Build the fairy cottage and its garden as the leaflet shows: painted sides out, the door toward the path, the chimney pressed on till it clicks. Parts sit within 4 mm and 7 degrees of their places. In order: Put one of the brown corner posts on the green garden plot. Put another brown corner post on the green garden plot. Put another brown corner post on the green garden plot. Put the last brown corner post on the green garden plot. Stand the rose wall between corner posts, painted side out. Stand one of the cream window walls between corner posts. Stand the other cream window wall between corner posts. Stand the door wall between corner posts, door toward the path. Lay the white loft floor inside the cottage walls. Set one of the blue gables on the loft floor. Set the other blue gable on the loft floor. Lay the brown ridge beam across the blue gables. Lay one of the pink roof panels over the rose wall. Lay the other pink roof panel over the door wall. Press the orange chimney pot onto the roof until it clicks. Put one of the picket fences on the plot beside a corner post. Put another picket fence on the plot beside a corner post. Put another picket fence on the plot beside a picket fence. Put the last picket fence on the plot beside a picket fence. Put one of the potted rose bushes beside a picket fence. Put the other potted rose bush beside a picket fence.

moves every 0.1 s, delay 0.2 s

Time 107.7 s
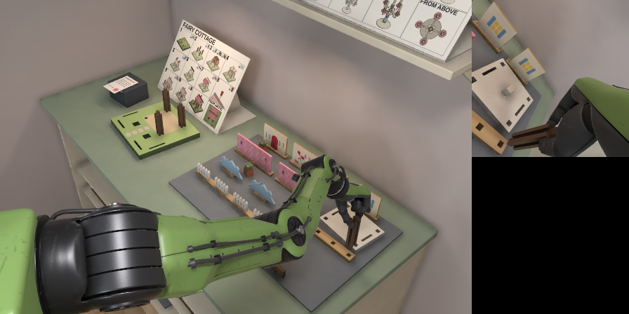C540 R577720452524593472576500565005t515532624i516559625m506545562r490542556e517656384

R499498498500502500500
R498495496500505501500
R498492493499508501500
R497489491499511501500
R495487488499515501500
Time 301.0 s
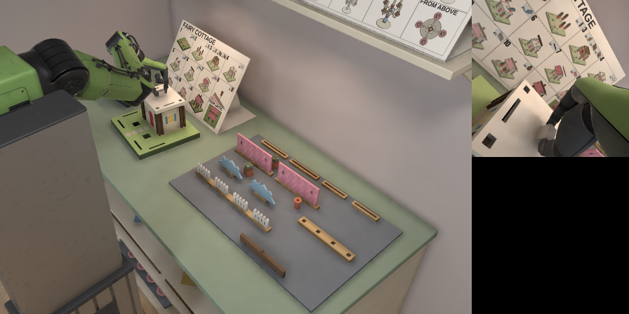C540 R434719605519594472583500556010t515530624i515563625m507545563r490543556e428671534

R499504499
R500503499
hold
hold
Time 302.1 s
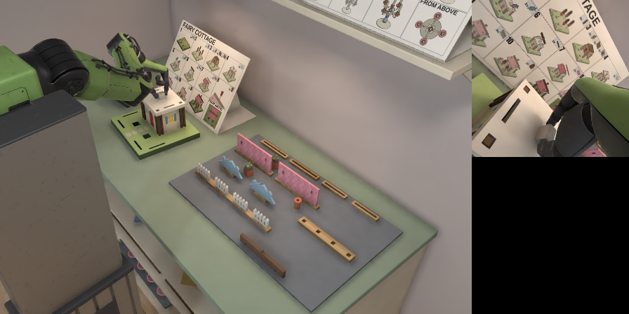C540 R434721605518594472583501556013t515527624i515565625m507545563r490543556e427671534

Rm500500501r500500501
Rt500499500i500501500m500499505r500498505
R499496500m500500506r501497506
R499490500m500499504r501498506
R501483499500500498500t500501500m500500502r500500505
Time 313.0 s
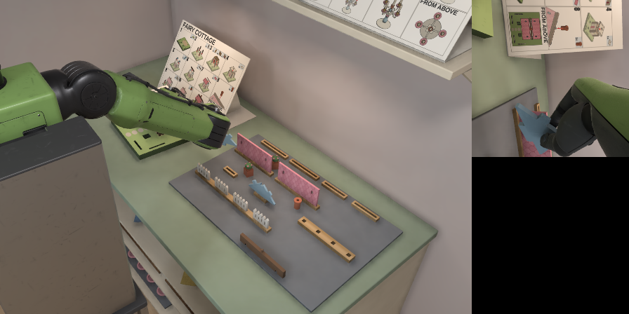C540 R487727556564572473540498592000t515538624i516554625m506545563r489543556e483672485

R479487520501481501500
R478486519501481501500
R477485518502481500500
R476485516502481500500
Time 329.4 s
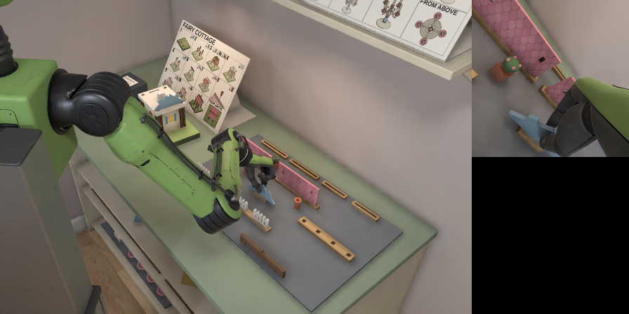C540 R521744509519595474575503566000t515536625i516555626m506544574r490540566e489688431

Rt501512496i502488495m500500497r500500497
Rt501513495i502488495m500500497
Rm500500497r500500497
Rt501512496m500500497r500500497
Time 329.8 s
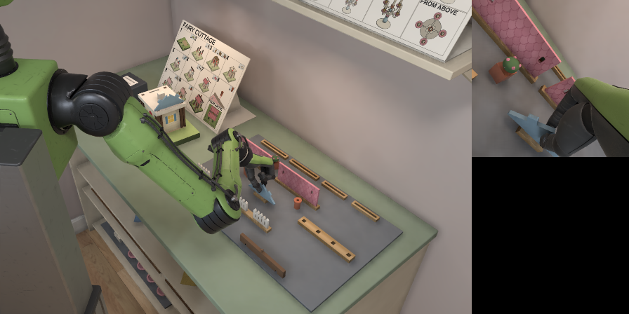C540 R521744509519595474575503566000t515537624i516554625m506544572r490540564e489688431

Rm500500497
Rm500500497r500501497
R499499500
R499496500m500500497r500501497
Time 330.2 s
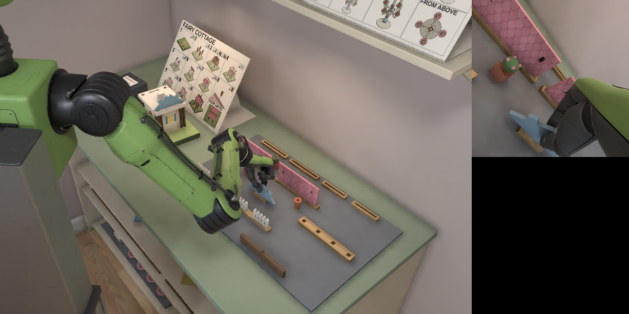C540 R521744509519595474575503566000t515538624i516554625m506544568r490540560e489688431

R499493500500500499500
R499490500m500500497r500501498
R499487500500500498500
R498484500500500498500
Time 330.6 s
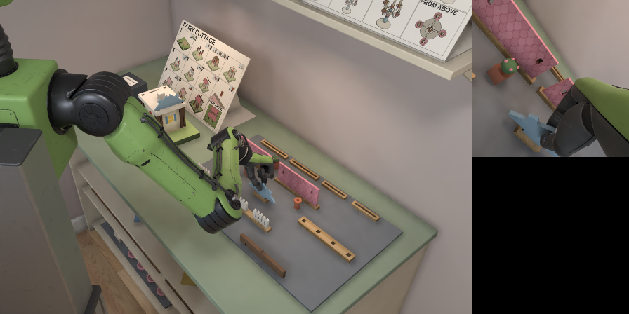C540 R521742509520594474575502566000t515538624i516554625m507544565r490542557e490687431

R498481500500501498500m500501499r500501499
R499483500499501498500
R499488501
R499494501500500499500
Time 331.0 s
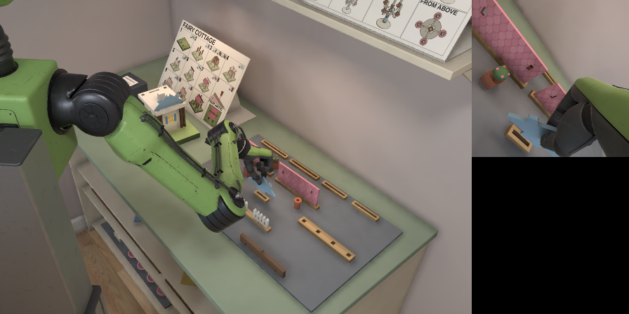C540 R520735509523594474576499565000t515538624i516554625m507545563r490543556e492685430

R500498500
hold
hold
R497497506500499500500
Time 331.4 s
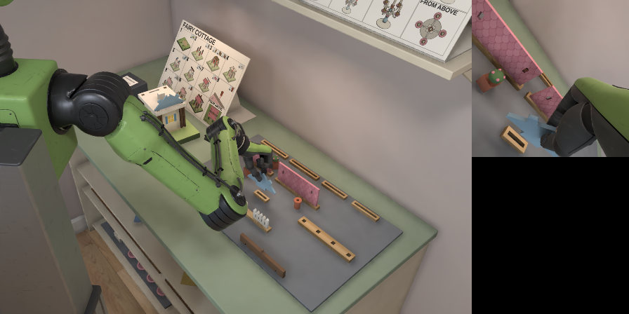C540 R520733509524593474576499565000t515538624i516554625m507545563r490543555e493685431

R493493513500498501500
R488488523500496502500
R484483530500495503500
R480477535501493503500
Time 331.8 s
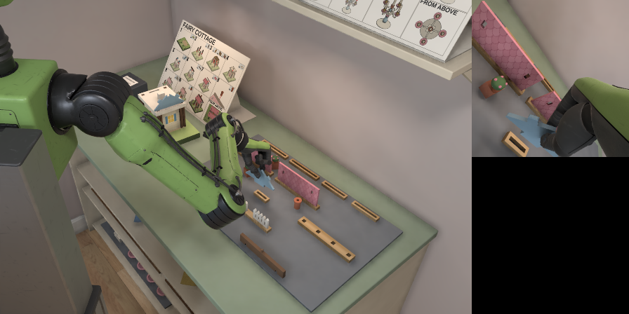C540 R519731512523594474574500567000t515538624i516554625m507545563r490543555e492685433

R478474538501492503500
R477471538501491503500
R476470538501491503500
R475469537501490503500
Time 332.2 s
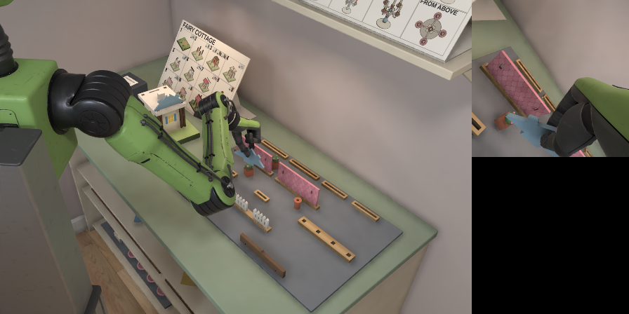C540 R510721528522595478567502574000t515538624i516554625m507545563r490543555e487689445

R476469536501490503500
R475469536502489503500
R474471537502487503500
R474471536501486502500
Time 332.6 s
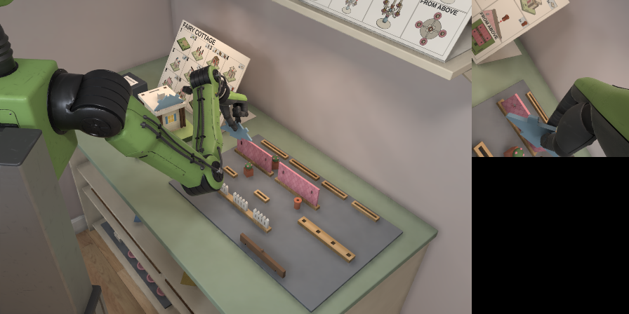C540 R500708543520596482555504583000t515538624i516554625m507545563r490543555e479690462

R473471536502486502500
R471477538502485502500
R470484540502484502500
R468489541501484501500
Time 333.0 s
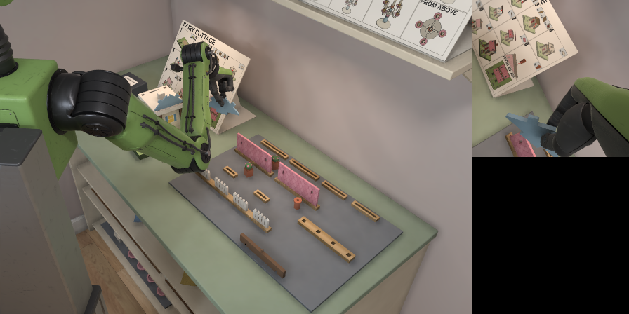C540 R489696559521597489537503593000t515538624i516554625m507545563r490543555e471687478

R466493540501484501500
R464498539502484500500
R463502538502484500500
R461504537502484500500
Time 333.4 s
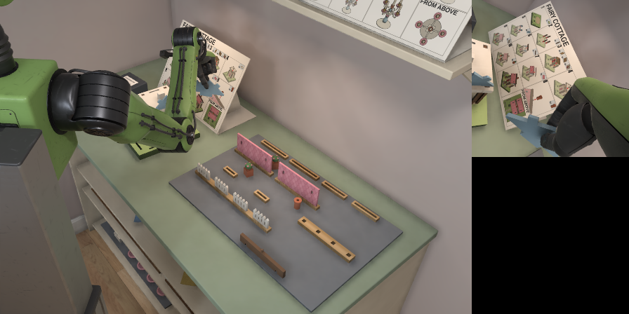C540 R475692576521598494514503599000t515538624i516554625m507545563r490543555e460681491

R459505535502484499500
R457509531502484499500
R455512528502485499500
R454514525502486499500
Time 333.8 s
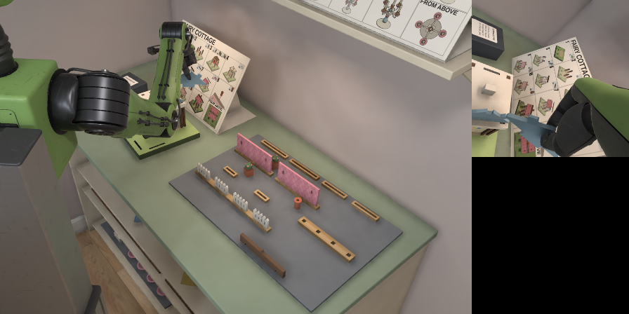C540 R459694592522597502490501600000t515538624i516554625m507545563r490543555e449676500

R453513523503486499500
R451512521503485499500
R449511518503485498500t503511496
R449510514503486498500
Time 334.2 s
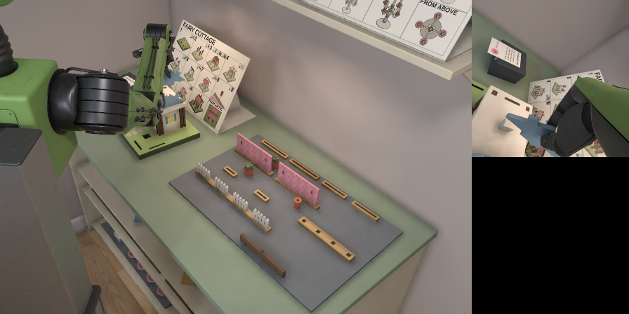C540 R440699603523597509469498595000t515538624i516554625m507545563r490543555e438671505

R452508511503487498500
R458506508503489498500
R464505505503491499500
R473504502502493499500
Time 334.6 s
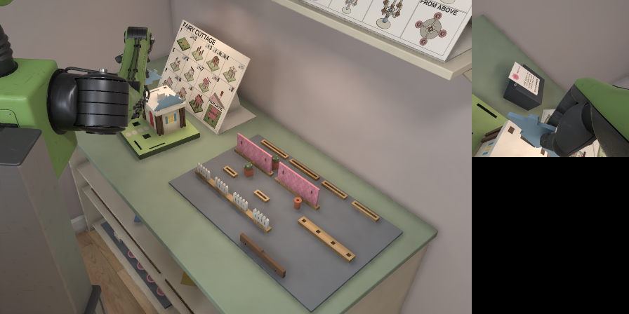C540 R419703609523596517450496587000t516538624i516554625m507545563r490543555e429665509

R481502502501495499500
R490500501
R496500500501499500500
hold
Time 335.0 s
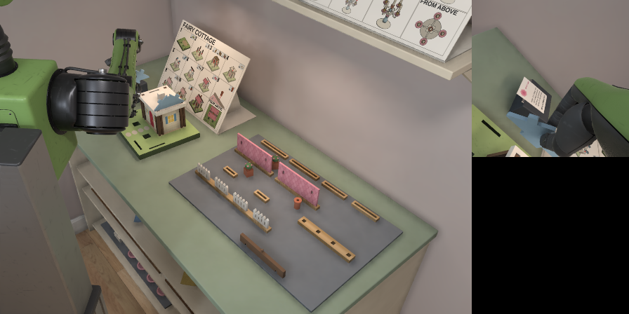C540 R409705611523595522443495582000t516538624i516554625m507545563r490543555e424662510

R500500499500500500500
R499500499
R493500499500499500500
R487500498500497500500
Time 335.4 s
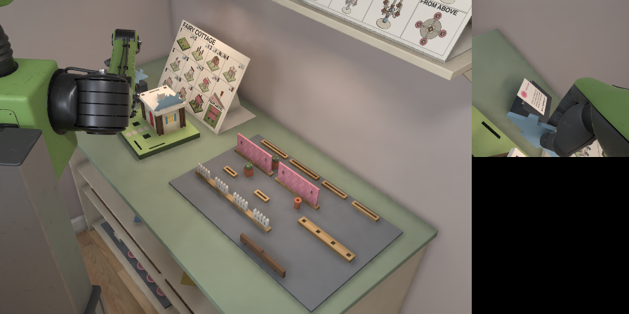C540 R409705610523595522442495581000t516538624i516554625m507545563r490543555e423662510

R481500497500496500500
R477500496500495500500
R479499497500496500500
R485499497500497500500
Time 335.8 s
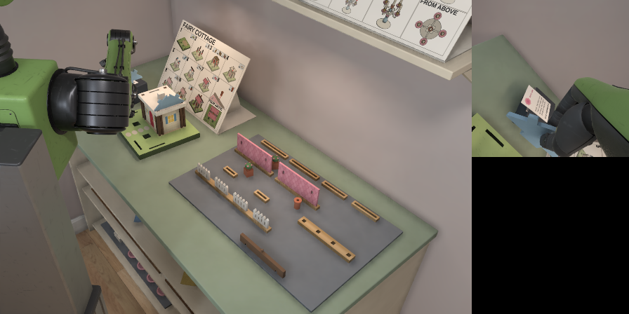C540 R403705610522595523439495579000t516538624i516554625m507545563r490543555e421662509

R493500498
R497501499
hold
hold
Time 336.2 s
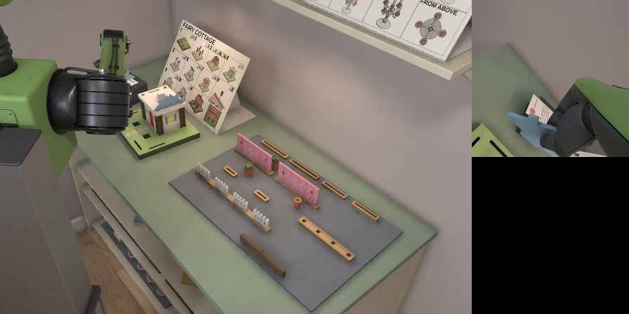C540 R398705609521595524436495576000t516538624i516554625m507545563r490543555e418661509

R499500499500500500500 B501500498
B506500488
R500500500 B515500472
R503501502 B523499457
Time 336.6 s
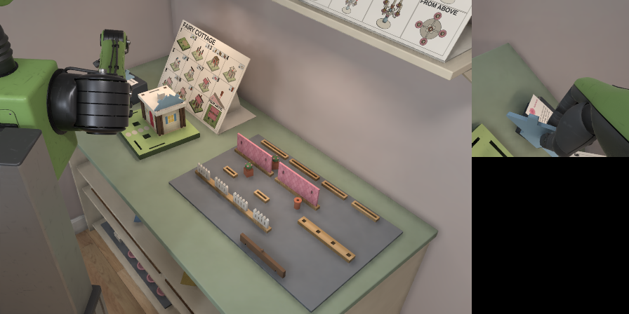C540 R398705609521595524436495576000t516538624i516554625m507545563r490543555e418661509

B525499453
B520499463
B510500482
R496496496
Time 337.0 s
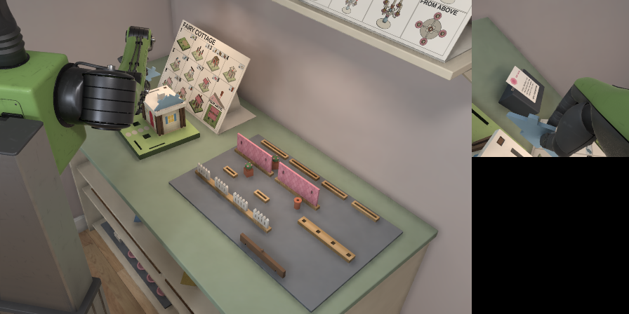C540 R422705617524595521445495584000t516538624i516554625m507545563r490543555e429661514

hold
hold
hold
hold
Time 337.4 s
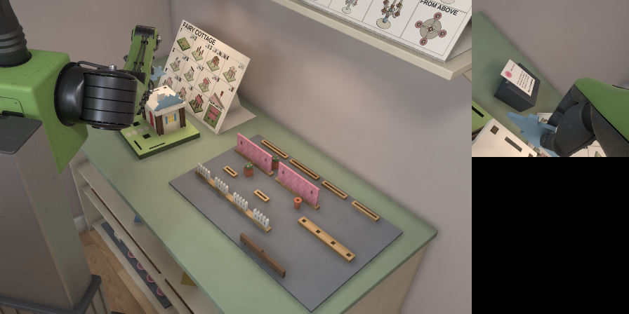C540 R424704616524595521447495584000t516538624i516554625m507545563r490543555e431661515

hold
hold
R498503498
R499508498
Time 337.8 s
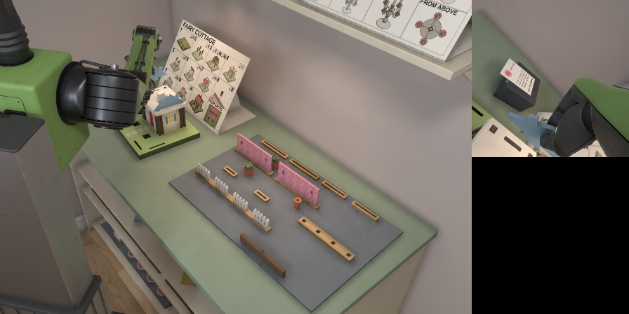C540 R425705617524595521447495584000t516538624i516554625m507545563r490543555e431661515

R500513499
R500513500
R499513499
R499510499
